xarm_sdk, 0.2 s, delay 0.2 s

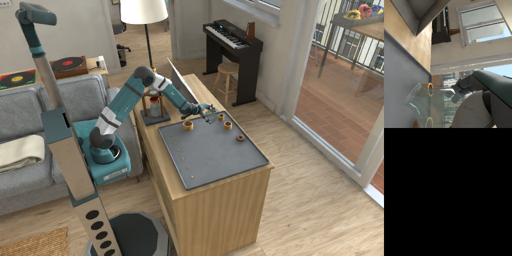R 730 96 113, 54 -32 -78, 72 65 24, 76, tips 15 2 124, 21 94 126, 4 93 125. Base. Camera -37 -1041 1094, 38 69 -62, 86 -51 -4
arm.set_servo_cartesian([729.8, 95.7, 112.7, 162.8, 35.6, 121.9])
arm.set_gripper_position(676)
arm.move_thumb(14.9, 2.1, 124.5)
arm.move_index(20.8, 93.9, 126.0)
arm.move_middle(3.6, 93.0, 125.2)
base.move(0.0, 0.0, 0.0)

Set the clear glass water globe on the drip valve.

arm.set_servo_cartesian([714.1, 98.5, 126.8, 162.9, 45.8, 127.6])
arm.set_gripper_position(548)
arm.move_thumb(15.3, 23.7, 124.7)
arm.move_index(20.2, 79.4, 126.9)
arm.move_middle(3.9, 84.2, 124.5)
base.move(0.2, 0.0, 0.0)
